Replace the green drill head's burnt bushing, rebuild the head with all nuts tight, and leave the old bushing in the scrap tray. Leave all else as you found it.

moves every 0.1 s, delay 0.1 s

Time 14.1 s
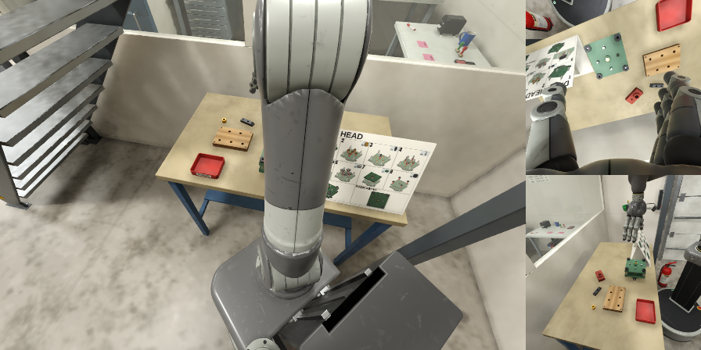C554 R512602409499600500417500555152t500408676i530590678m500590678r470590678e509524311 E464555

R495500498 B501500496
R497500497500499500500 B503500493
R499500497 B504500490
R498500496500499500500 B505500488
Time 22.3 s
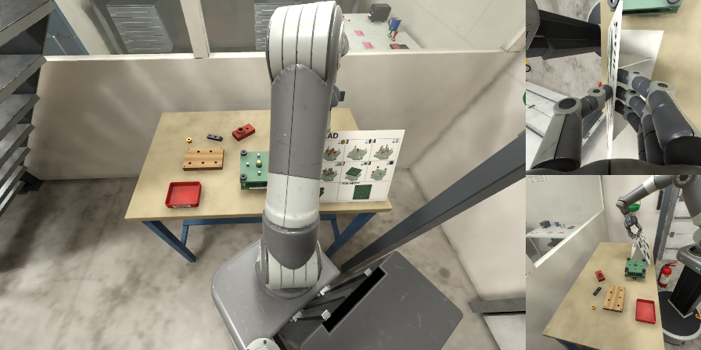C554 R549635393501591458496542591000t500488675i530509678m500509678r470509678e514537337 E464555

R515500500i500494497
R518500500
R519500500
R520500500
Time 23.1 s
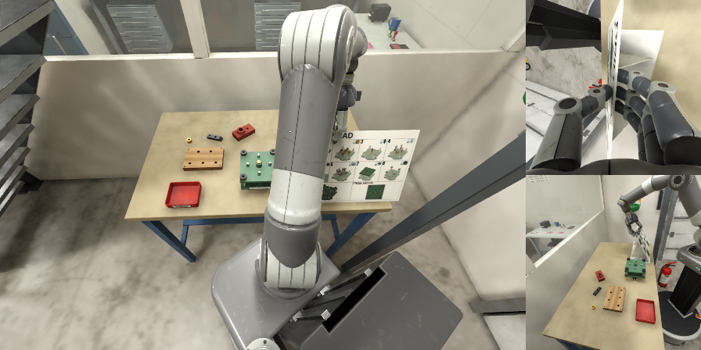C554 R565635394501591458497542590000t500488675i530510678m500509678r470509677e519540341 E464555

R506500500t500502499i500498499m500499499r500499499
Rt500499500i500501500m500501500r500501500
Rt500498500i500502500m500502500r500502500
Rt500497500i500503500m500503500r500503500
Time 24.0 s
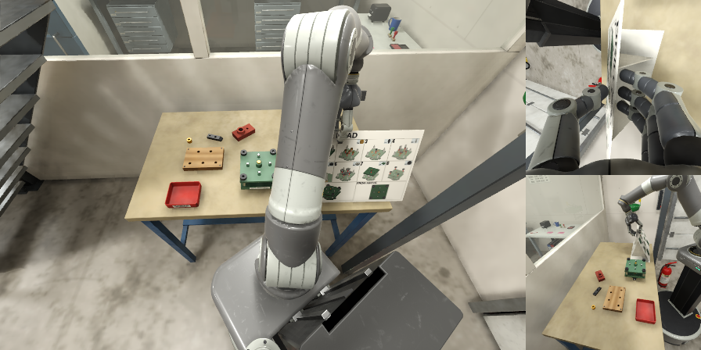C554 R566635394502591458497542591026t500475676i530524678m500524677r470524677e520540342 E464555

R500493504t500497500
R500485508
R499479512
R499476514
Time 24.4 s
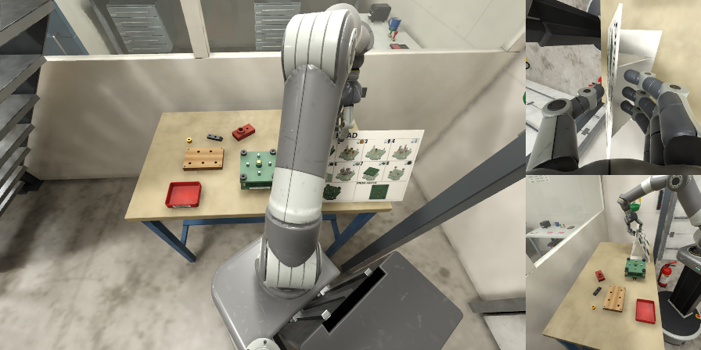C554 R566630397502591458496542591030t500472676i530525678m500525677r470525677e520540342 E464555

R499478513
R500484509
R500491504
hold
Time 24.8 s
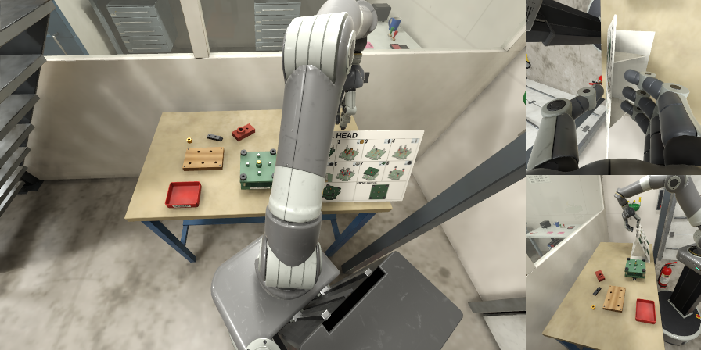C554 R566622401502591458496542591031t500472676i530526678m500525677r470525677e520542344 E464555

R500500500
hold
R499500500500501500500
R492498496502507500500
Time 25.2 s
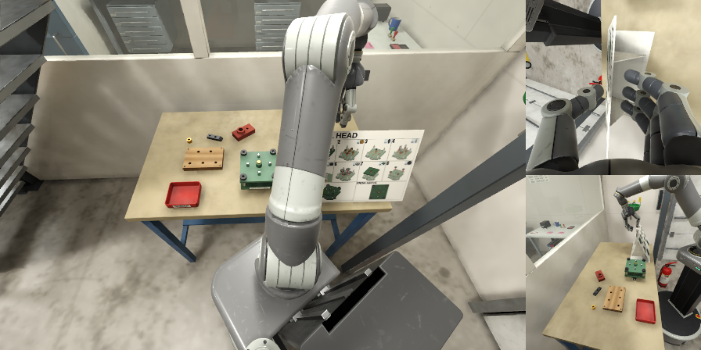C554 R565622401501591458498542591031t500472676i530526678m500525677r470525677e520542344 E464555

R484497491504514500500
R476494486506520499500
R471493484506525499500
R468492483507527498500
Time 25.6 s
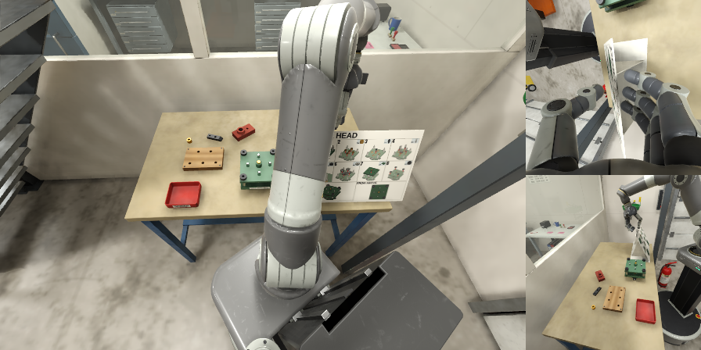C554 R554620395490594468529534589031t500472676i530526678m500525677r470525677e517535334 E464555

R468493483507527497500
R467493482507528497500
R467493483506528497500
R467496483505527496500
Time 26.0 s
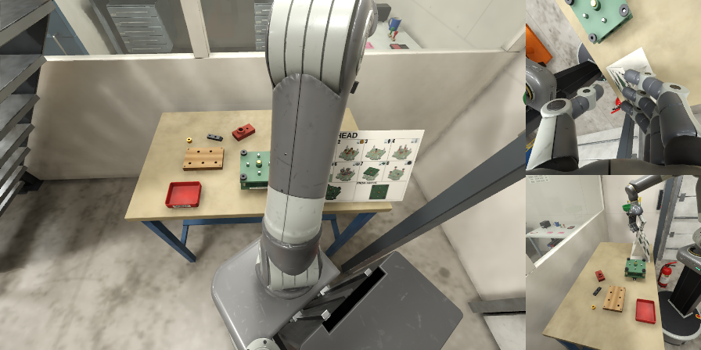C554 R541618389485597481561524575031t500472676i530526678m500525677r470525677e513525315 E464555

R467500483505528495500
R467502483504527494500
R468503483504527494500
R468505484503527494500
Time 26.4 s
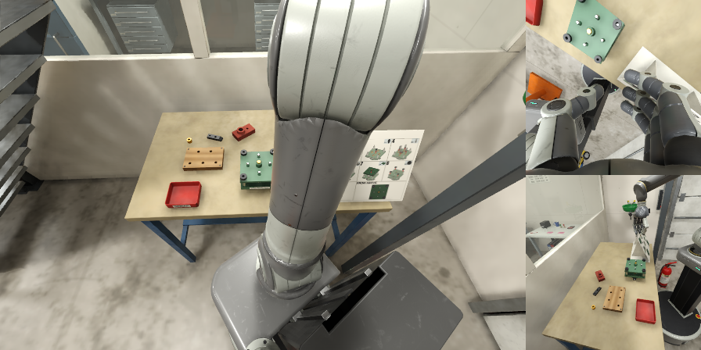C554 R525619381490599495591511540031t500472676i530526678m500525677r470525677e514521294 E464555

R468506484502526494500
R468507486502525494500
R470509486501525494500
R477515489500519495500
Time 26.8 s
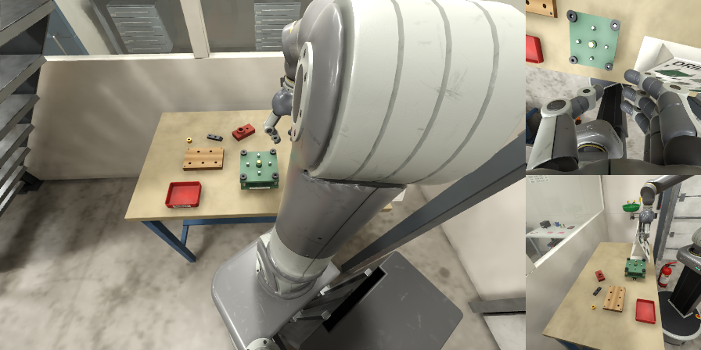C554 R512623374498600500600502504031t500472676i530526678m500525677r470525677e517520282 E464555

R486523493500512497500
R493530497500506499500
R498533499
R500535500
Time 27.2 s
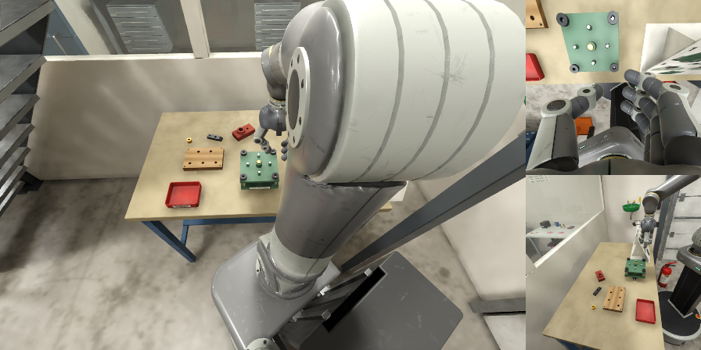C554 R509634373500600500600500496031t500472676i530526678m500525677r470525677e515520286 E464555

R500535500
R501532500
R501528500
R501522500
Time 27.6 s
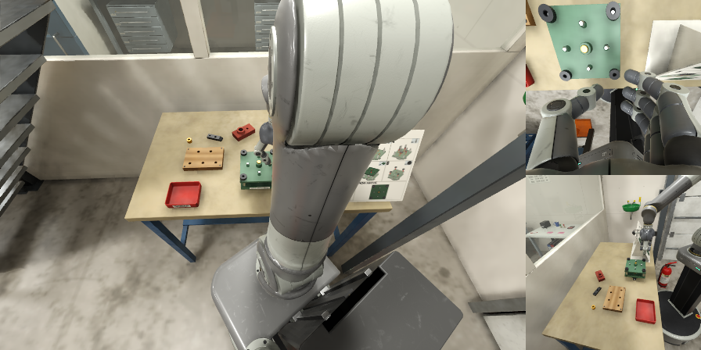C554 R509650373500600499600500496031t500472676i530526678m500525677r470525677e512521294 E464555

R500517499
R500512499
R500509500
R500505500
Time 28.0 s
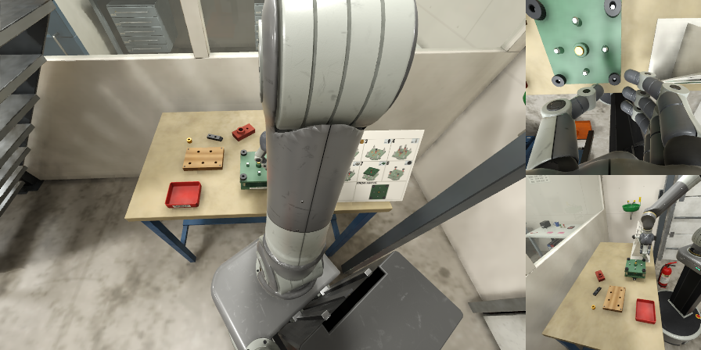C554 R509655373500600500600500496031t500472676i530526678m500525677r470525677e510521298 E464555

hold
hold
R501509499
R502519499500501500500
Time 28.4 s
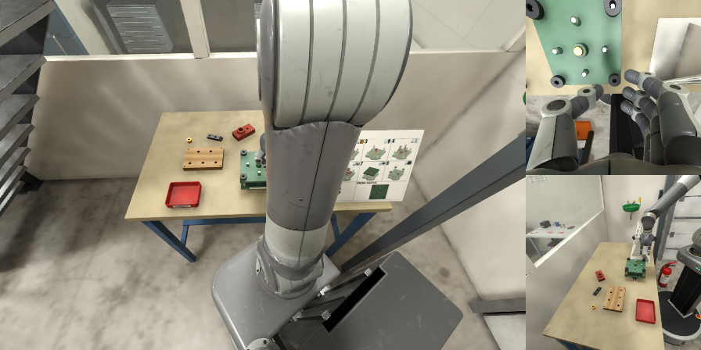C554 R510658373500600500600500496031t500472676i530526678m500525677r470525677e510522300 E464555

R501523500
R501521500
R501516499
R500511499e501502508
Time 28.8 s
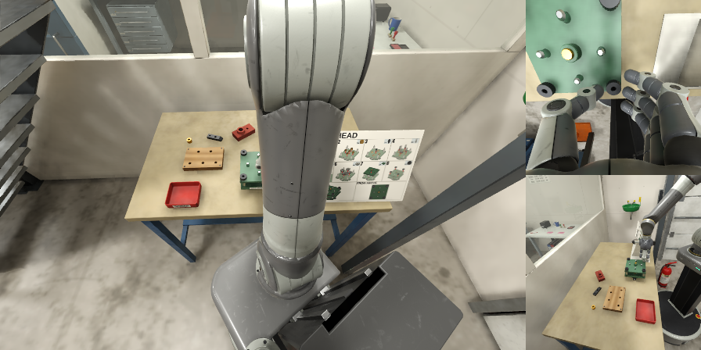C554 R510666373500600500600500495031t500472676i530526678m500525677r470525677e507523307 E464555

R500505500
Rt500504500i500496500m500497500r500497500
R500500500
R500500500500497500500t500504500i500496500m500496500r500496500
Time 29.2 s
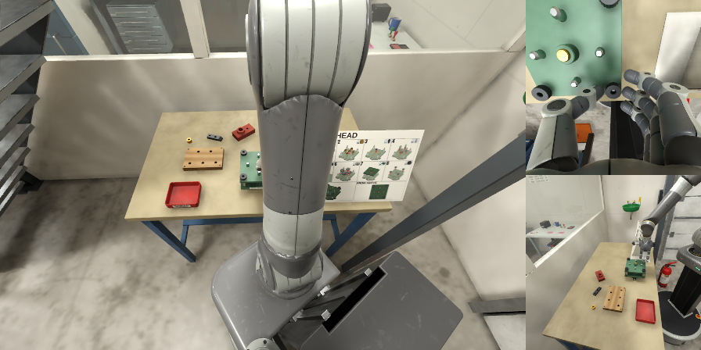C554 R510667373500600500600500495027t500474676i530523678m500524678r470524677e508524308 E464555

R500500500500479500500t500504500i500496500m500501500r500497500
R500500500500460500500t500499500r500497500
R500500500500452500500t500504499m500498500r500499500
R500500500500451500500t500511496i500496498m500493498r500497499
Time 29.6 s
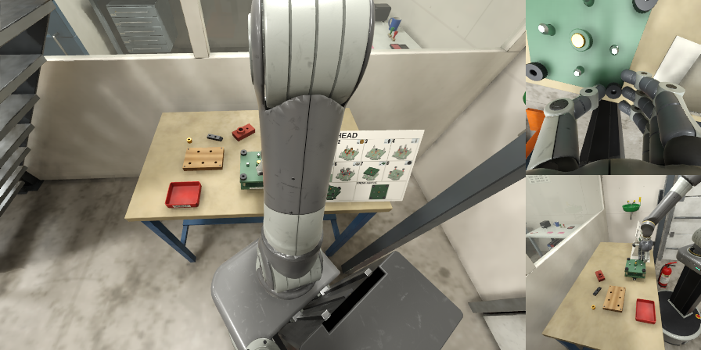C554 R510667373500600500585500553026t500475676i530519678m500524678r470520677e509523308 E464555

R500500500500450500500t500519493i500493497m500490497r500493498
R501500500500450500500m500490497
R501499501500451500500i500494498m500488497r500494498
R501499502500451500500t500516494m500487496
